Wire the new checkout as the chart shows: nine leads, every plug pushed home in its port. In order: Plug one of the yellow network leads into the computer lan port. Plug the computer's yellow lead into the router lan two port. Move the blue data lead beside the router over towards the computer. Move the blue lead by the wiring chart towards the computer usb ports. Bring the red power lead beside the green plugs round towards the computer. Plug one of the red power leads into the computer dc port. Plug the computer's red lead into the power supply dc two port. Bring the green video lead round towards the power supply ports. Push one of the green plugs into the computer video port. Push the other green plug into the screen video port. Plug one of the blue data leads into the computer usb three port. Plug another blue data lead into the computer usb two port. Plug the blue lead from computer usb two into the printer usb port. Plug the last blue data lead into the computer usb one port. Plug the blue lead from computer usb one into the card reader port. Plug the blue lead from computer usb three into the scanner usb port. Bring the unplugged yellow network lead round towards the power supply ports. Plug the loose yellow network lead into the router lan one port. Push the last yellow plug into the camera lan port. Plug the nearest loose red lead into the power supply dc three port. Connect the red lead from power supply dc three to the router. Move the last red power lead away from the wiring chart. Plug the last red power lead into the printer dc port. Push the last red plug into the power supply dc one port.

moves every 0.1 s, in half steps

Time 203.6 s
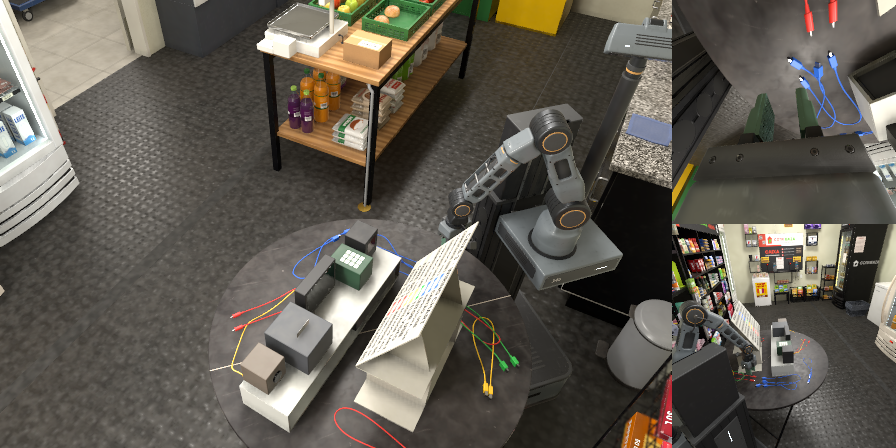C545 R599838567500600500418500443030e650720568

R538502455500464500500
R538502455500462500500
R540502454500462498500
R540500456498464498500
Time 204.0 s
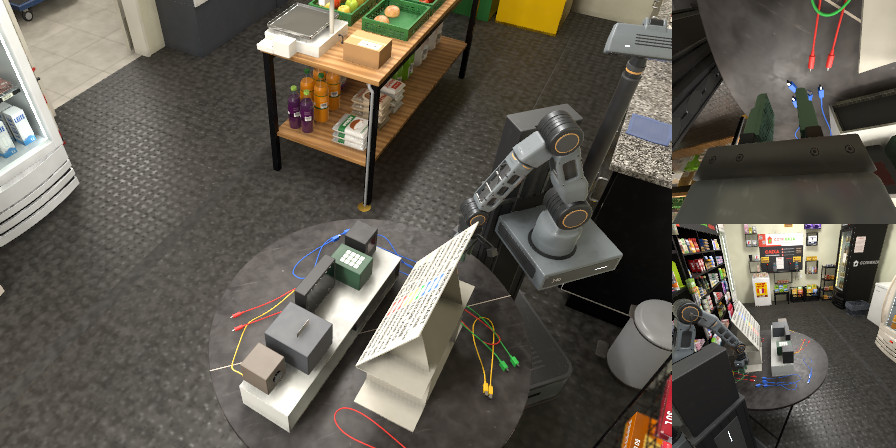C545 R608838556500600501437500422030e654718564

R542500456498464500500
R542500454500462500500
R542502452500462500500
R538502451498464500500
